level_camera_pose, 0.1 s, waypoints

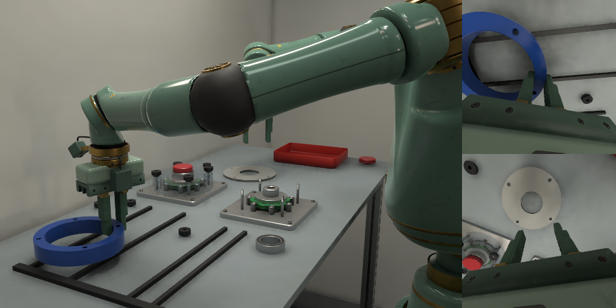R 70 263 1268, 0 100 0, 98 0 21, 52. L -213 331 813, 0 100 0, 72 0 69, 18. Base. Camera 1195, 0 24 97, 100 0 0
R518566567500600500598500521052 L447583453500600500572500569018 B500500500

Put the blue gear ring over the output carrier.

L447575453500600500572500569000
